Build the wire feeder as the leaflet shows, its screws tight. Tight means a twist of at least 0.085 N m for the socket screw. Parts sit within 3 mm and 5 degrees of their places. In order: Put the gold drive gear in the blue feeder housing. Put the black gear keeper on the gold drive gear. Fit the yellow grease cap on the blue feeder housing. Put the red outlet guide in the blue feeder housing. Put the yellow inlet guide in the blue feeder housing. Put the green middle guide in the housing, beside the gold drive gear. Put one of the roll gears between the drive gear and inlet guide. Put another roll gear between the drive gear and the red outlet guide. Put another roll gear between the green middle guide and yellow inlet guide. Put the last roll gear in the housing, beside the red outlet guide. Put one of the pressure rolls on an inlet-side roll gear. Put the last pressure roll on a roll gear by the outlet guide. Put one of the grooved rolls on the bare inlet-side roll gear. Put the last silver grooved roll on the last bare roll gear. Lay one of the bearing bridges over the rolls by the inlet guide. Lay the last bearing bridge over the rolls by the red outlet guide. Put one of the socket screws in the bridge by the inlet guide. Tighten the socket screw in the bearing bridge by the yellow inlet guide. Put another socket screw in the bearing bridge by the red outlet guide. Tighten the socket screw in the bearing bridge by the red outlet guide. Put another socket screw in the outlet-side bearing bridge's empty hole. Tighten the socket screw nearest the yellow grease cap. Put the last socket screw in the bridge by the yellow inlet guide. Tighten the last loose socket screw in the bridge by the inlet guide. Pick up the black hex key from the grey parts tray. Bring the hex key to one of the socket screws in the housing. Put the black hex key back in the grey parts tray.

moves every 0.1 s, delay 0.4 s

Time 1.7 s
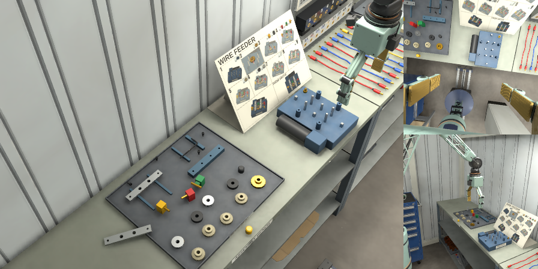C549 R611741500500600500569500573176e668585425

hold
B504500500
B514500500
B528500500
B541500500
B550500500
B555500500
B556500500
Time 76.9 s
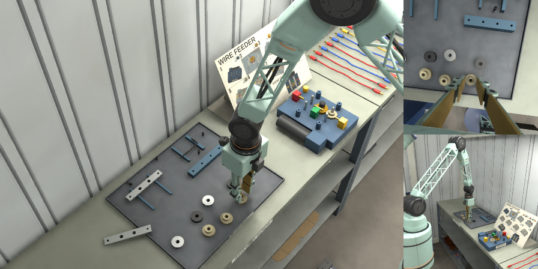C549 R525818460500600500569500572036e565622444

R500500500500500500464
hold
hold
hold
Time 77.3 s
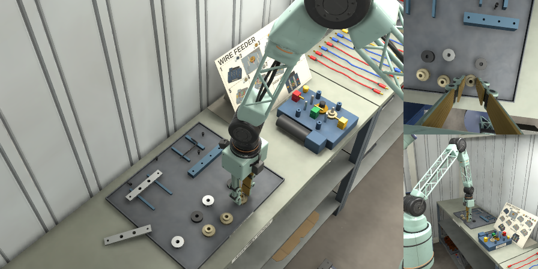C549 R525820460499600500569500572036e563625445

hold
hold
hold
hold
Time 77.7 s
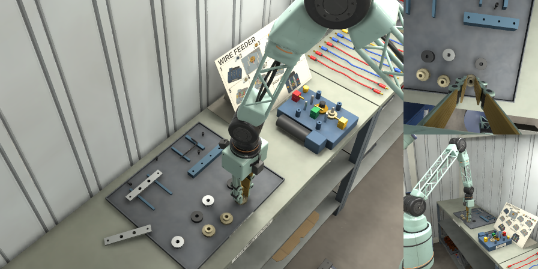C549 R525820460500600500569500572023e563625445

R500490500
R503480503
R513477516
R522482530
R529487539
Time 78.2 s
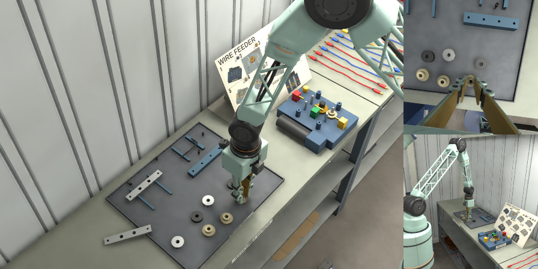C549 R525820460500600500569500572022e563625445

R532489544
R533491546
R534491545
R534491545
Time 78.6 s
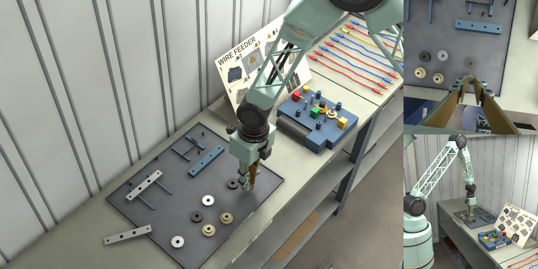C549 R532811469499600500569501573022e572618449

R534491546
R533492546
R533491546
R534491546
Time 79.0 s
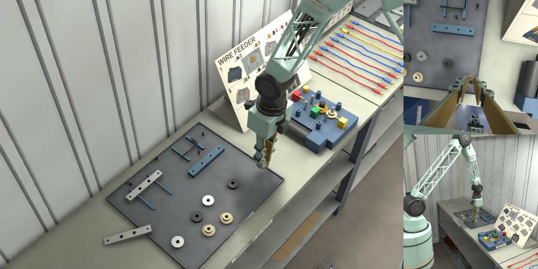C549 R546806489498600498569502572022e584614463

R534491545
R533491546
R533491546
R534491546501501498500
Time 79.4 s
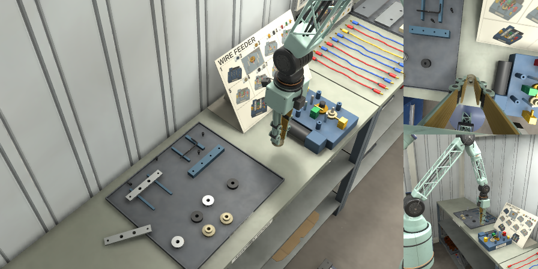C549 R560802509498600498569502572022e597611475

R534491546
R534491546
R532492545
R530492542
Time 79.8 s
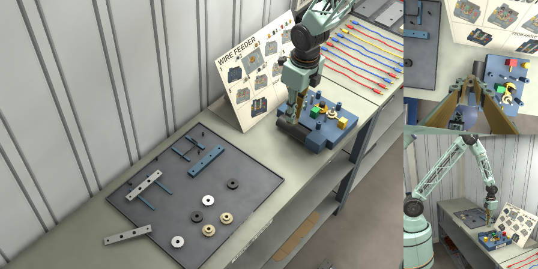C549 R575798529498600498569502572022e610610485

R527494537
R518502526
R510511515
R504512506
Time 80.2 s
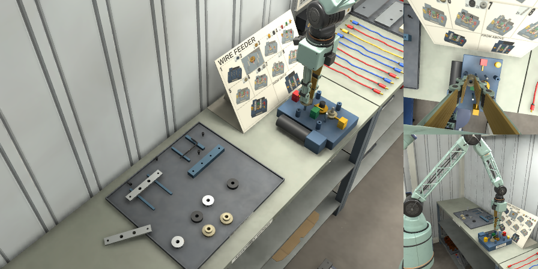C549 R589794549498600498569503572022e622611494

R500508501
hold
hold
hold
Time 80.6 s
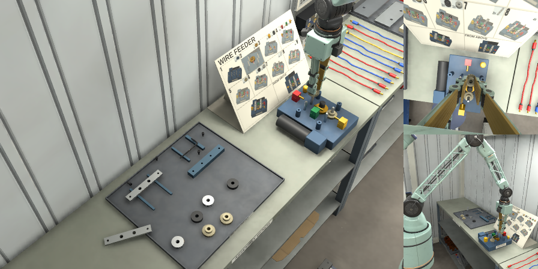C549 R596796559499600498570502572022e627613501

R500503500
R501506500
R500508500
R500508500
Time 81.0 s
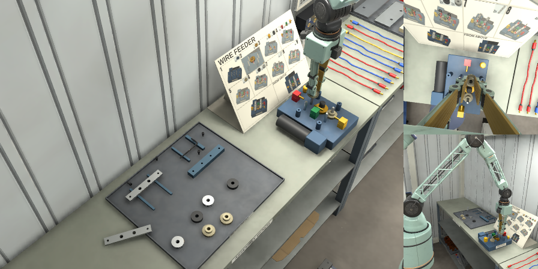C549 R596797559500600500569500572022e626614501

R500513501501500500500
R500518500
R500519500
R500516500
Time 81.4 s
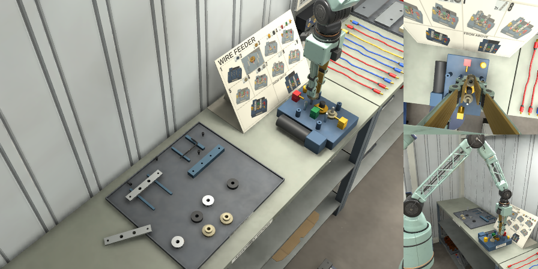C549 R596800559500600499570501572022e625616503

R500512500
R500507500
R500502500
hold
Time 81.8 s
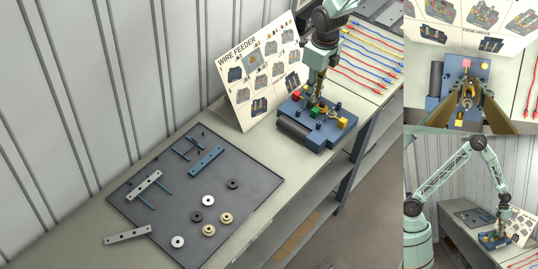C549 R596807559500600500570500572022e623620506

hold
R500500500500500500510
R500500500500500500504
hold
hold
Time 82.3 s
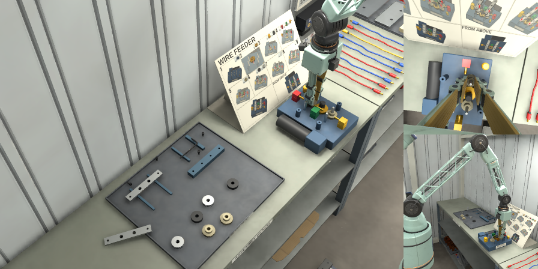C549 R596810559500600500570500572022e622622508

hold
hold
hold
hold
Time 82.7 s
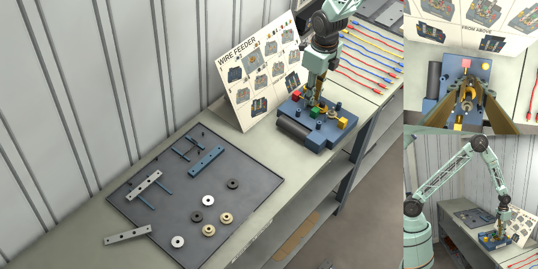C549 R596810559500600500570500572027e623622508

R500490500
R499479498500500500509
R493471490
R485473481
R476484468
R469497458
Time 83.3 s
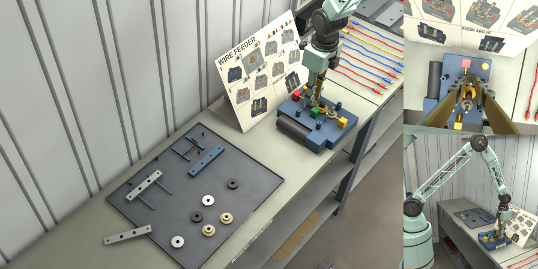C549 R596807559500600500570500572027e623621507

R465505454
R465505453
R466504453
R466504453
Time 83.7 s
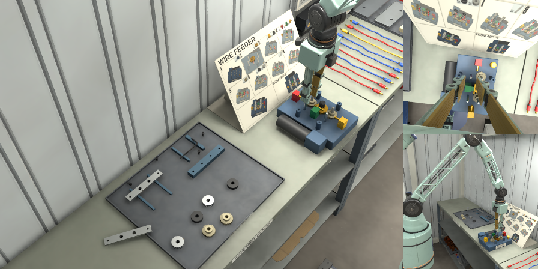C549 R588798548499600501570500572036e622613497

R465505453
R465505453
R465504454498499501500
R466504453
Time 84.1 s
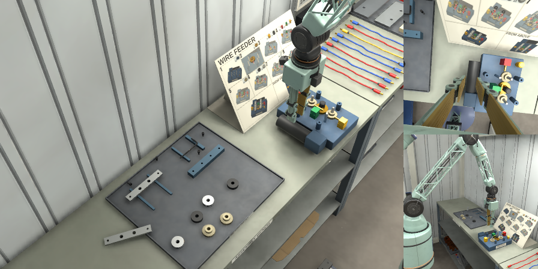C549 R575800530501600502570499572036e609611486

R466505453
R466505453
R465505453
R465505453
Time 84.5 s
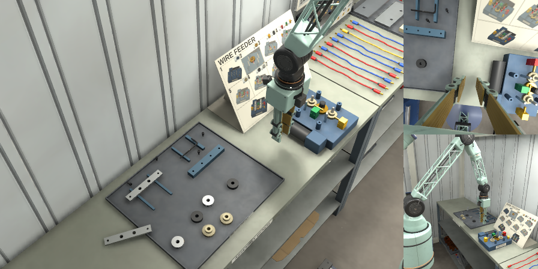C549 R559802507501600502569498572036e597610474

R465505453
R465504453
R465505453
R465505453
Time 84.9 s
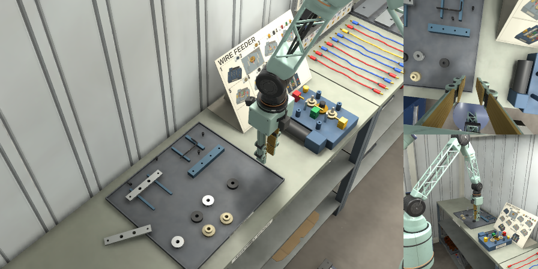C549 R544804486501600502569498572036e586611461

R465505453
R466504454
R469505458
R473507464
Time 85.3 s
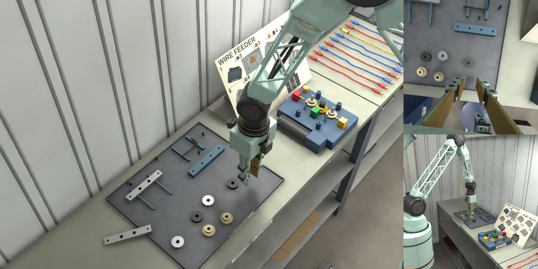C549 R529806465501600502569498572036e575613447

R482512476
R491515488
R497513496
R499508499
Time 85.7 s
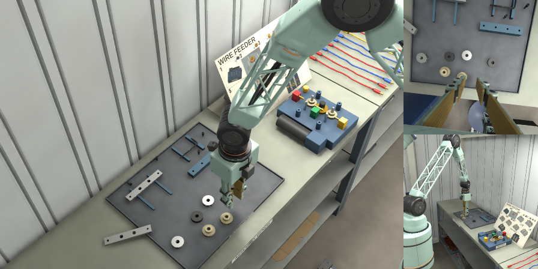C549 R516808446501600502569498572036e567617432

R500503501
R500501501
hold
hold
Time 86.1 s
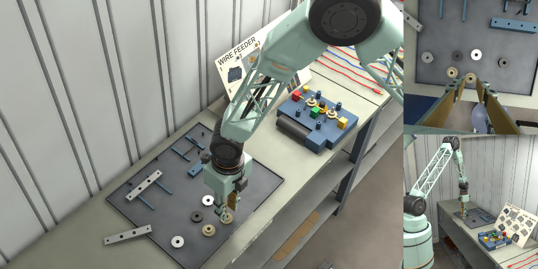C549 R512813441501600501569499572036e561621429

R500507500
R500514500
R499516501
R500512501
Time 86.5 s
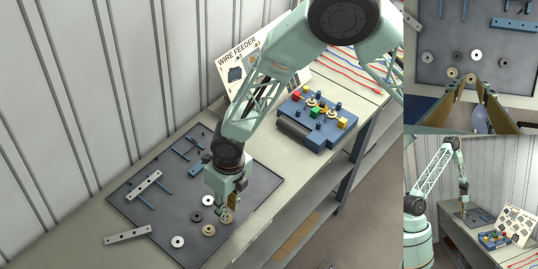C549 R512813441500600500569500572036e561622429

R500506500
R500503499
R500501500
hold
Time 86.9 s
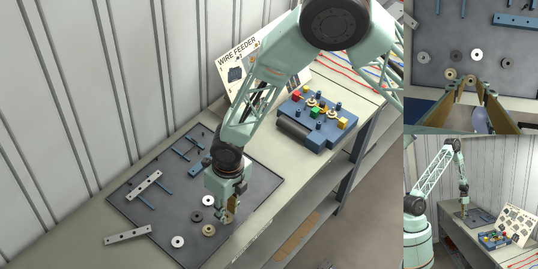C549 R512819441500600500569500572036e558625430

hold
R500500500500499500464
hold
R500500500500500500500
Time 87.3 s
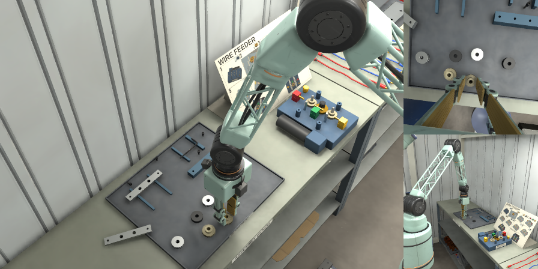C549 R512820441500600500569500572036e557627431

hold
hold
hold
hold
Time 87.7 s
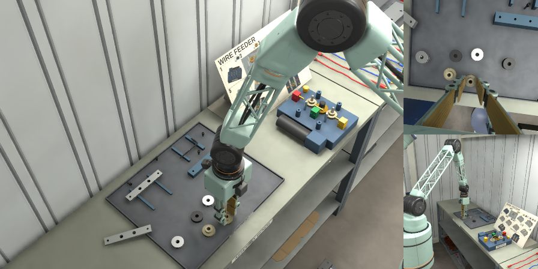C549 R512820441500600500568500573030e557627431

hold
R501489501
R504478504
R517476516
R530483530
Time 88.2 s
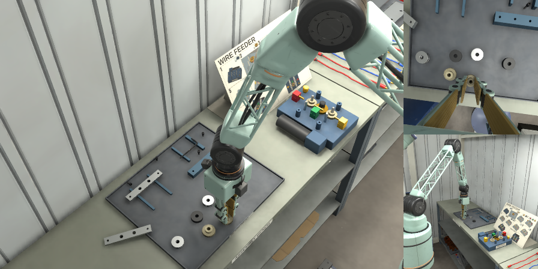C549 R512820441500600500569500573022e557627431

R538488539
R543490542
R543491543
R543491542
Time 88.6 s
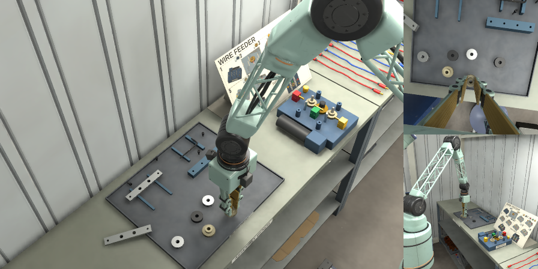C549 R517812446499600500568500573022e563621432

R543491542
R544491543
R544491543
R543491543501501498500
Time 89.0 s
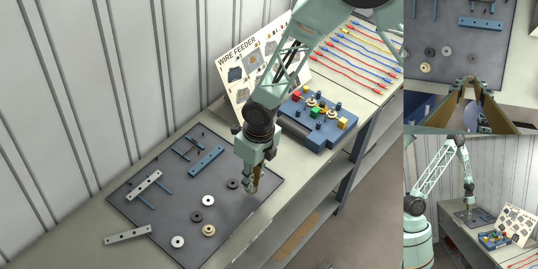C549 R535807465498600499569502573022e575614446

R543492542
R543491543
R543491543
R543491543
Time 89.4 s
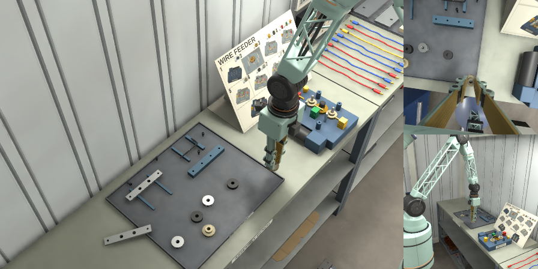C549 R554803484498600499569503573022e588609460

R544492543
R544491543
R543491544
R543491543
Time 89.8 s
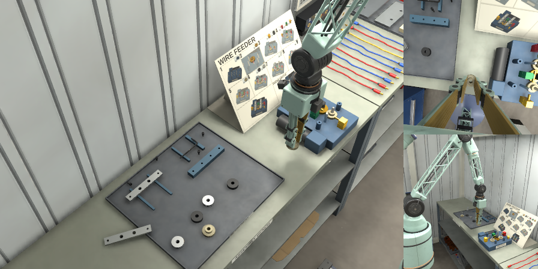C549 R572799503498600498569503572022e603605472

R541492540
R536494535
R525503525
R515511515
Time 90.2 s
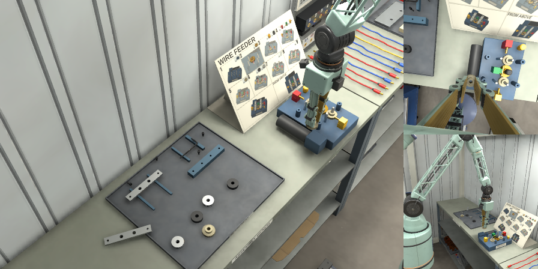C549 R591795522498600498569503572022e619603482

R506511507
R501507502
hold
hold
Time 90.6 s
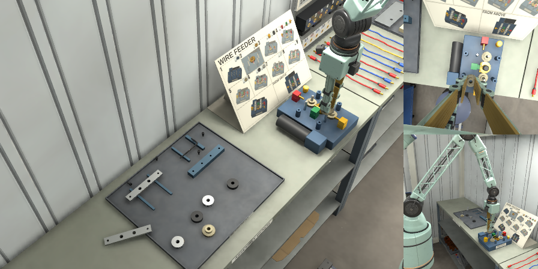C549 R603794534498600498569503572022e630604490

hold
hold
R500503500
R500506500
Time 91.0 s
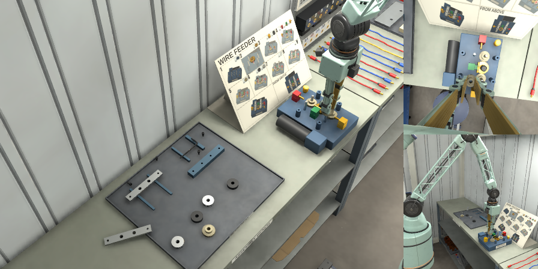C549 R605797536500600500569500572022e629606492

R500508501
R500508500
R500512500
R500517500501501500500
